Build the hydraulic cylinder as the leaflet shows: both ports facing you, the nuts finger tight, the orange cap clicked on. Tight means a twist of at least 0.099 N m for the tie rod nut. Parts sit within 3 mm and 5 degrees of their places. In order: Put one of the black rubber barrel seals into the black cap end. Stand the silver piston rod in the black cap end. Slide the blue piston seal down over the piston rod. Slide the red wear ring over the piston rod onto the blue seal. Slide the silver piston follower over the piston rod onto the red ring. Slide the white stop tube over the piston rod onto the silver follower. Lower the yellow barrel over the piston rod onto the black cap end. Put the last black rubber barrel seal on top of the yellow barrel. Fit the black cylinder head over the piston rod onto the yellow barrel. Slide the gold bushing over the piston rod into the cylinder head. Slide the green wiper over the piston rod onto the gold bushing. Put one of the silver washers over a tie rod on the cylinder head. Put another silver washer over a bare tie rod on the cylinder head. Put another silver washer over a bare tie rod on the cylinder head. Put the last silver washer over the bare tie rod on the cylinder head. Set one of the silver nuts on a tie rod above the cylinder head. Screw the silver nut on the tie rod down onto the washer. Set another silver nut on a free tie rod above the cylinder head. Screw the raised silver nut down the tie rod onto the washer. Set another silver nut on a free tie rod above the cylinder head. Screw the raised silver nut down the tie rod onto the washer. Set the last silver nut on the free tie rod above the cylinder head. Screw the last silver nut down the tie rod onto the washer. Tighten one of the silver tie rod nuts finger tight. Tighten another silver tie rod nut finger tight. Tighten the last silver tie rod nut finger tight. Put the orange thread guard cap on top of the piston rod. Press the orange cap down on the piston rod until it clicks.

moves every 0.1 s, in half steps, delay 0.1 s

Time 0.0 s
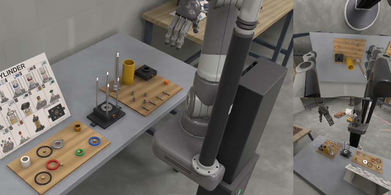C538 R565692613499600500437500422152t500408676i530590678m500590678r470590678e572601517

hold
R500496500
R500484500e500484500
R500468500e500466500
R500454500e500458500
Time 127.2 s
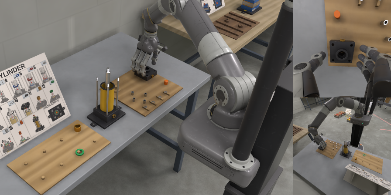C538 R528760649498600499438498422101t500436676i530561678m500561678r470561678e551636570

R500524500
R501512498
hold
hold
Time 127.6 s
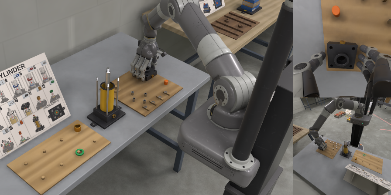C538 R528766648498600499438498422101t500436676i530561678m500561678r470561678e551640571

Rt500504500i500496500m500496500r500496500
Rt500505500i500495500m500495500r500495500
Ri500495500m500495500r500495500
Rt500503500i500495500m500495500r500495500
Rt500502500i500495500m500495500r500495500
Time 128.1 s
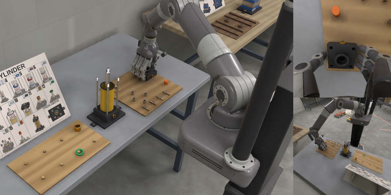C538 R528766648498600499438498422092t500441676i530556678m500556678r470556678e551640571

Rt500502500i500495500m500495500r500495500
Rt500503500i500495500m500495500r500495500
Rt500504500i500495500m500495500r500495500
Rt500504500i500495500m500495500r500495500
Rt500504500i500501500m500499500r500499500
Rt500501500i500499500
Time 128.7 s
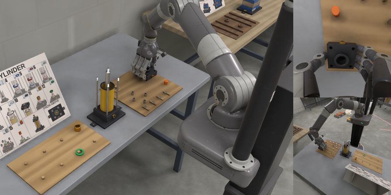C538 R528766648498600499438498422081t500444676i530550678m500549678r470549678e551640571

Rt500512499i500493499m500494499r500494499
Rt500525497i500485499m500486499r500486499
Rt500534493i500481497m500481497r500481497
Ri500481498
Rt500535492i500479497m500480497r500480497
R500498500
Rt500534493
hold
R500496500
R498482499
R497462495
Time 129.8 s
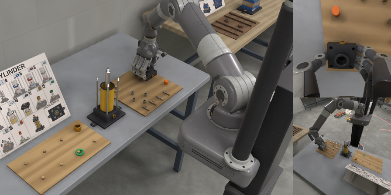C538 R528766648498600499438498422077t500447676i530548678m500548678r470548678e551640571

R484440475
R472428452e481432457
R465418436
R463414431
